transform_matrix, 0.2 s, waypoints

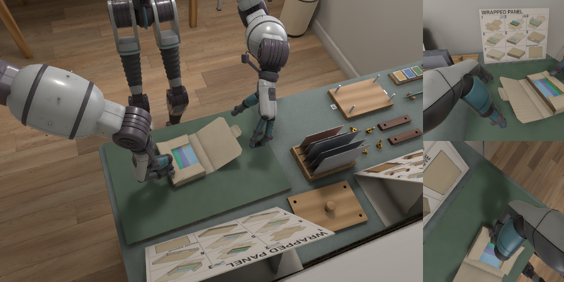R 632 -65 60, -3 71 -70, 8 -70 -71, 0, tips 30 55 100, 26 61 154, 9 55 93. L 556 207 84, 7 -49 -87, -99 -14 0, 114, tips 22 9 153, 30 -126 155, 6 -125 154. Base. Camera 1029 -133 940, -46 22 -86, 30 95 8
right matrix: 0.996 0.083 -0.027 0.632 0.078 -0.698 0.712 -0.065 0.041 -0.712 -0.701 0.060; gripper: 0.000; thumb: 0.030 0.055 0.100; index: 0.026 0.061 0.154; middle: 0.009 0.055 0.093
left matrix: 0.125 -0.990 0.070 0.556 -0.858 -0.144 -0.492 0.207 0.497 0.001 -0.868 0.084; gripper: 0.114; thumb: 0.022 0.009 0.153; index: 0.030 -0.126 0.155; middle: 0.006 -0.125 0.154
base: 0.000 0.000 0.000

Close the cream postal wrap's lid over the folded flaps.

right matrix: 0.996 0.087 -0.029 0.631 0.082 -0.707 0.703 -0.066 0.040 -0.702 -0.711 0.056; thumb: 0.030 0.055 0.099; index: 0.024 0.074 0.156; middle: 0.008 0.055 0.093
left matrix: 0.129 -0.989 0.072 0.556 -0.859 -0.148 -0.490 0.206 0.495 0.001 -0.869 0.061; thumb: 0.021 0.009 0.153; index: 0.030 -0.126 0.154; middle: 0.006 -0.126 0.154
base: 0.000 0.000 0.001
